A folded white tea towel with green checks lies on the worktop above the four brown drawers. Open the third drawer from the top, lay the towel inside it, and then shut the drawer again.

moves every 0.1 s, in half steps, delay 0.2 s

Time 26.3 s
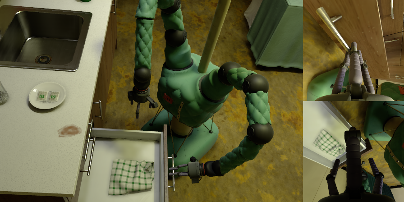C552 R511779457500600494521506598100e516654517 L556831393406534503466406501019e631725392

R493484545
R497492523
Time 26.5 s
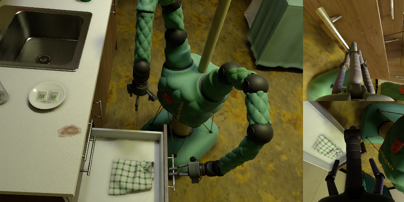C552 R510777466500600497521503598102e517651524 L556831393406534503466406501019e631725392

R500496508
hold
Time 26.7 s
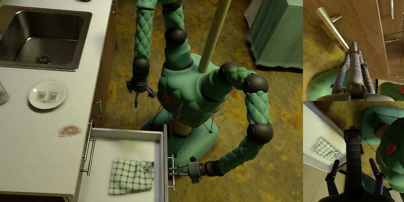C552 R509775469500600500521500598102e517650528 L556831393406534503466406501019e631725392

hold
L484500501
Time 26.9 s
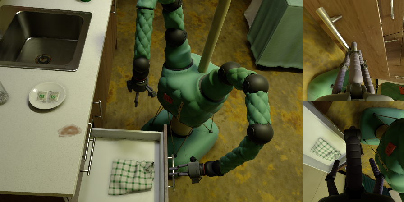C552 R509775470500600500521500598102e517650528 L556831393406534503466406501019e631725392

L466500502
L436500503
L411500503
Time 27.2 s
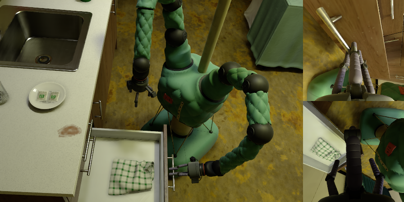C552 R509775469500600500521500598102e517650528 L555831393406534503466406501019e630725392

L387500503
L373500503
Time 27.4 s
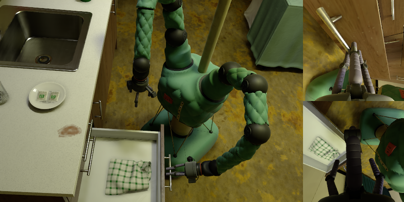C552 R509775469500600500521500598102e517650528 L548831393406534503466406501019e625726392

L363500504e388512496
L360500504
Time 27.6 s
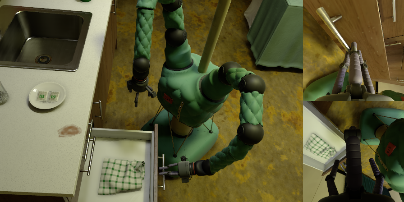C552 R509775470500600500521500598102e517650528 L538831393406534503466406501019e617726392

L360500504
L360500504
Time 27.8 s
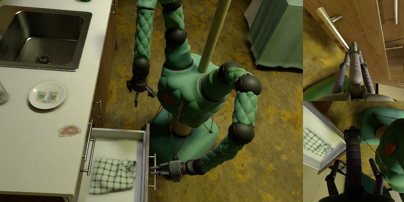C552 R509775470500600500521500598102e517650528 L526831394406534502466406501019e607727392

L360500504
L360500504
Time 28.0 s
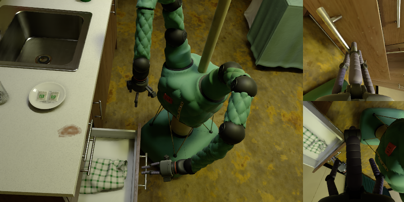C552 R509775469500600500521500598102e517650528 L518831394406534502466406501019e603727392

L361500506
L361500506
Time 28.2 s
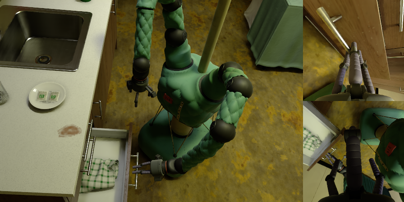C552 R509775470500600500521500598102e517650528 L503831395406534502466406501019e589728395

L361500506
L363500504
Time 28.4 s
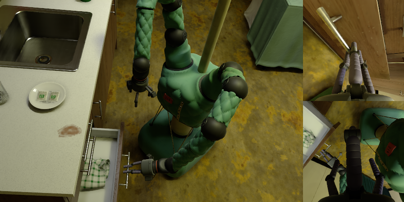C552 R509775470500600500521500598102e517650528 L491831395406534502466406501019e581730398

L368500505
L380500505
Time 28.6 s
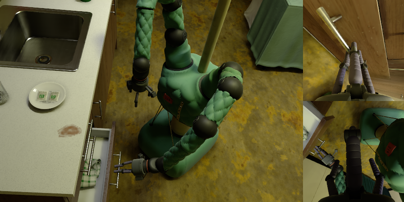C552 R509775470500600500521500598102e517650528 L480831395406534503466406501019e573732402

L401500504
L424500504
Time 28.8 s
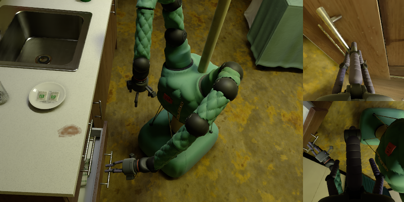C552 R509775470500600500521500598102e517650528 L469831396406534503466406501019e567734405

L442500503
L453500503
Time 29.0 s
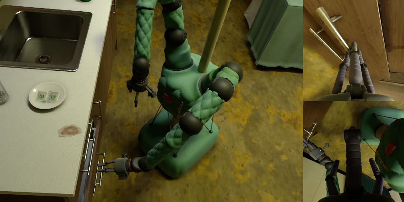C552 R509775470500600500521500598102e518650528 L463831396406534503466406501019e564735407

L462500504
L467500504
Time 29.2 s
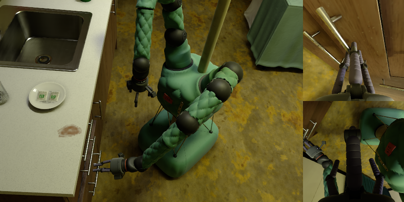C552 R509775470500600500521500598102e518650528 L458831396406534503466406501019e561737408

L483500503
hold
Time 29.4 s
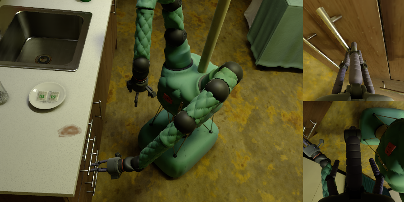C552 R509775470500600500521500598102e518650528 L454831396406534503466406501020e558739410

hold
hold
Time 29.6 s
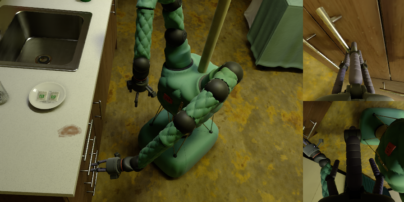C552 R509775470500600500521500598102e518650528 L454831396406534503466406501019e558739410

L491498503500500500537
hold
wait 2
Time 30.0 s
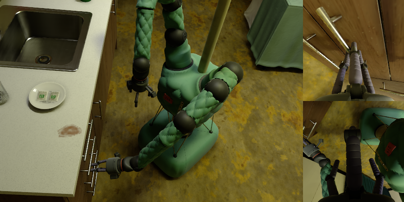C552 R509775470500600500521500598102e517650528 L454831396406534503466406501019e558739410

hold
hold
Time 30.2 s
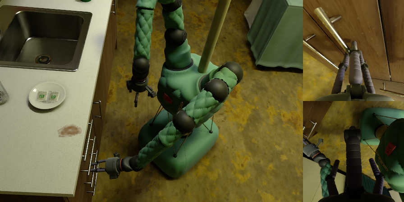C552 R509776470500600500521500598102e517650528 L453832396406534503466406501031e558739411

L503496500
hold
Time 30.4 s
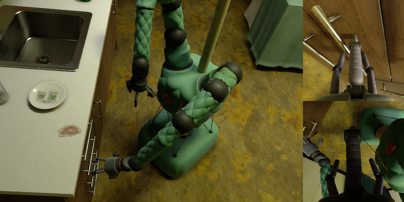C552 R509775470500600500521500598102e517650528 L452832396406534503466406501056e557739411

hold
L503496500
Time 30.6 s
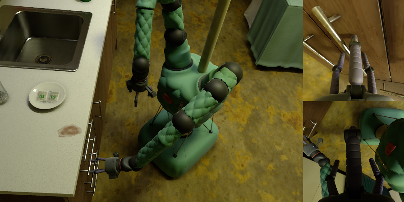C552 R509775470500600500521500598102e518650528 L453832396406534503466406501056e558739411

hold
L503496500
L503496500
L504496501
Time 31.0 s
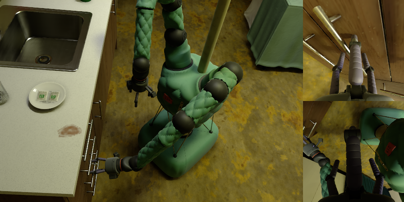C552 R509775470500600500521500598102e518650528 L453832396406534503466406501056e558739411

L510494502500500500503
L520490500
L538484499500500500510
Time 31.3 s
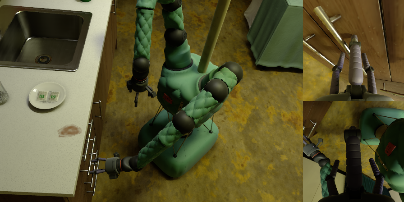C552 R509775470500600500521500598102e518650528 L453832396406534503466406501056e558739411

L561476500
L582468499500500500516
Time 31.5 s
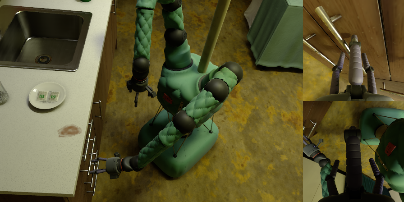C552 R509775470500600500521500598102e518650528 L454831396406534503466406501058e559738410

L599464499
L605460499499502501523
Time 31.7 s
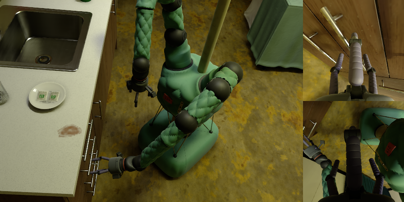C552 R509776470500600500521500598102e518650528 L458830396406534503466406501066e561735409

L603460498
L589464497500502500513
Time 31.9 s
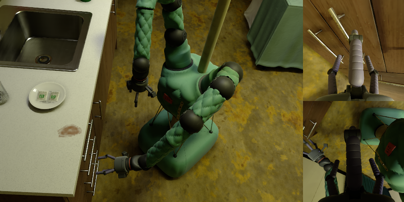C552 R509775470500600500521500598102e518650528 L468827396406535502465406501084e569728405

L568472498
L545482501
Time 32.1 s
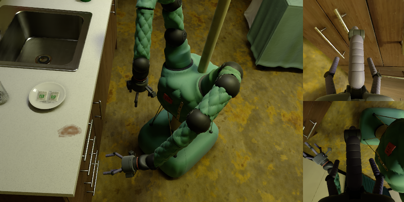C552 R509775470500600500521500598102e518650528 L475824395406534502466406501097e571725403

L524490502
hold
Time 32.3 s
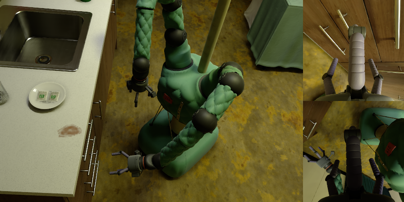C552 R509775470500600500521500598102e517650528 L483821395406535503465406501102e577721401

hold
hold
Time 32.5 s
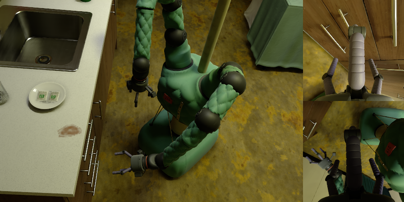C552 R509775470500600500521500598102e518650528 L485821395406535503465406501102e578720401

hold
hold
L501494501
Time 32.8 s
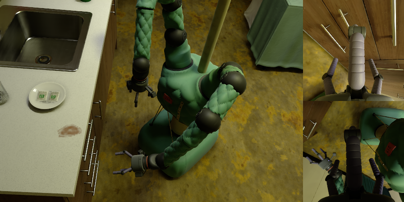C552 R509775470500600500521500598102e518650528 L485821395406535503465406501102e578720401

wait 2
L500496503
hold
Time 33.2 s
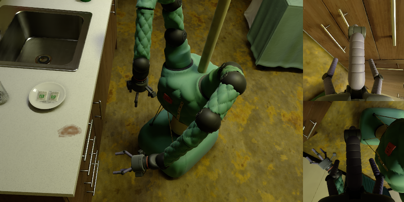C552 R509775470500600500521500598102e518650528 L485820395406535503465406501102e578720401

hold
hold
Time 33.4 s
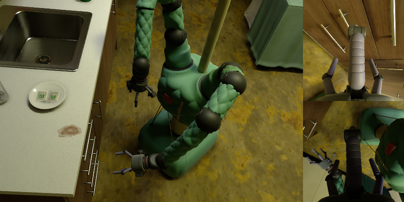C552 R509775470500600500521500598102e518650528 L485820395406535503465406501102e578720401

hold
hold
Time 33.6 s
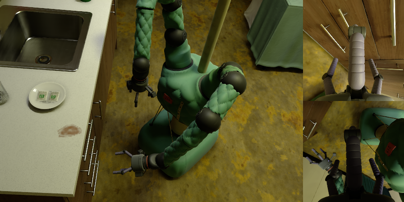C552 R509775470500600500521500598102e518650528 L485820395406535503465406501102e578720401

hold
hold
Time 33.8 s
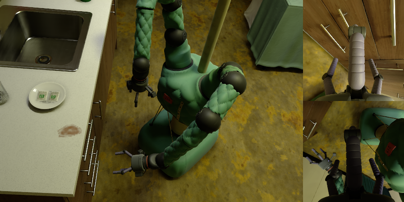C552 R509775470500600500521500598102e518650528 L485820395406535503465406501102e578720401

hold
hold
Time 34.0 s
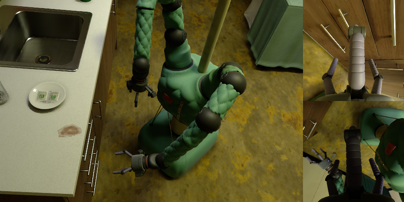C552 R509775470500600500521500598102e518650528 L485820395406535503465406501102e578720401

done
